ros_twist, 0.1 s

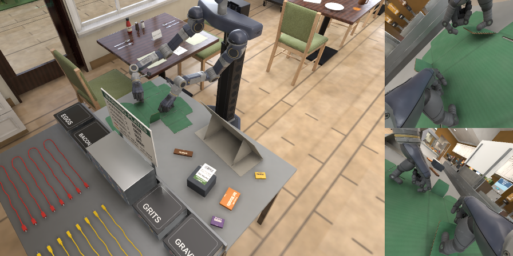R 656 -74 824, 13 36 -92, 34 86 38, 32, tips 16 15 108, 16 79 109, 6 43 74, -10 40 66, -22 39 60. L 547 63 781, 1 0 -100, -100 -1 -1, 32, tips 15 -15 108, 16 -79 109, 6 -44 74, -10 -40 66, -21 -39 60. Base. Camera 1173 1198 2035, -40 -53 -75, -80 60 0

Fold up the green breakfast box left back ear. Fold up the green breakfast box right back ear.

right_twist: {linear: {x: 0.002, y: 0.030, z: -0.076}, angular: {x: 0.35, y: -0.15, z: -0.07}}
right_gripper: {position: 0.032}
right_thumb: {thumb_x: 0.000, thumb_y: 0.000, thumb_z: 0.000}
right_index: {index_x: 0.000, index_y: 0.000, index_z: 0.000}
right_middle: {middle_x: 0.000, middle_y: 0.000, middle_z: 0.000}
right_ring: {ring_x: 0.000, ring_y: 0.000, ring_z: 0.000}
right_little: {little_x: 0.000, little_y: 0.000, little_z: 0.000}
left_twist: {linear: {x: 0.000, y: 0.000, z: 0.000}, angular: {x: 0.00, y: 0.00, z: 0.00}}
left_gripper: {position: 0.034}
left_thumb: {thumb_x: 0.000, thumb_y: 0.000, thumb_z: 0.000}
left_index: {index_x: 0.000, index_y: 0.000, index_z: 0.000}
left_middle: {middle_x: 0.000, middle_y: 0.000, middle_z: 0.000}
left_ring: {ring_x: 0.000, ring_y: 0.000, ring_z: 0.000}
left_little: {little_x: 0.000, little_y: 0.000, little_z: 0.000}
cmd_vel: {linear: {x: 0.000, y: 0.000}, angular: {z: 0.00}}
